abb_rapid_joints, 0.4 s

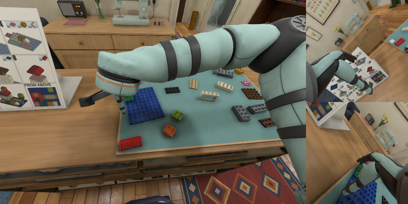R joints 124 40 -84 110 -138 91 -117, 516 51 49, 0 0 -100, 98 22 0, 81, tips 13 -11 103, 18 88 105, 3 90 105. L joints 130 84 -55 96 144 -134 93, 503 278 332, 0 0 -100, -100 0 0, 81, tips 13 10 103, 18 -89 104, 3 -90 105. Torso joints 109. Base. Head -9 32. Camera 249 -12 350, 63 -13 -77, -14 -99 5
T_ROB_R: MoveAbsJ [123.7,39.7,-84.3,109.7,-138.2,91.4,-117.3], vmax, fine, tool0;
T_ROB_R: g_MoveTo 80.6;
T_ROB_R: Set_thumb [13.1,-10.6,103.1];
T_ROB_R: Set_index [17.7,88.3,104.5];
T_ROB_R: Set_middle [3.3,89.9,104.9];
T_ROB_L: MoveAbsJ [130.2,84.3,-54.7,96.1,144.4,-134.5,93.4], vmax, fine, tool0;
T_ROB_L: g_MoveTo 80.6;
T_ROB_L: Set_thumb [12.7,10.3,103.3];
T_ROB_L: Set_index [17.8,-89.0,104.3];
T_ROB_L: Set_middle [3.5,-89.5,105.3];
Set_torso [108.6];
Set_base [0.0,0.0,0.0];
Set_head [-8.5,31.6];

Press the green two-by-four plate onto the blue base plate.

T_ROB_R: MoveAbsJ [123.2,40.5,-84.8,107.5,-137.8,90.6,-118.5], vmax, fine, tool0;
T_ROB_R: g_MoveTo 57.0;
T_ROB_R: Set_thumb [13.2,7.4,104.6];
T_ROB_R: Set_index [17.7,76.7,105.2];
T_ROB_R: Set_middle [3.3,75.4,105.4];
Set_base [0.0,0.1,0.0];
